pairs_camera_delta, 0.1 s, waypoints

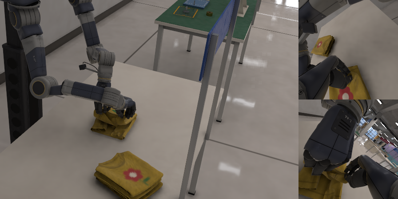R -120 73 1772, -1 75 67, 41 -60 68, 0, tips 17 44 122, 23 57 125, 4 55 125, -12 50 122, -28 52 109. L -231 48 1790, -12 75 65, 2 -66 76, 0, tips 14 -41 123, 16 -56 126, 4 -53 125, -13 -48 122, -28 -50 109. Base. Camera 1051, 11 -86 -50

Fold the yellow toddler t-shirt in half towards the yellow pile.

R: position x=-3 y=+18 z=-3 rotation rx=-0.3 ry=+0.0 rz=+0.2 thumb thumb_x=+3 thumb_y=+22 thumb_z=-11 index index_x=-2 index_y=-17 index_z=-7 middle middle_x=+1 middle_y=-8 middle_z=-4 ring ring_x=+0 ring_y=+0 ring_z=+0 little little_x=+0 little_y=+2 little_z=+0 | L: position x=-2 y=+19 z=-2 rotation rx=-0.7 ry=-0.2 rz=-0.2 thumb thumb_x=+5 thumb_y=-25 thumb_z=-12 index index_x=+3 index_y=+19 index_z=-8 middle middle_x=+1 middle_y=+8 middle_z=-4 ring ring_x=+0 ring_y=+0 ring_z=+0 little little_x=+0 little_y=+0 little_z=+0 | base forward=+0 left=+0 turn_left=+0.0
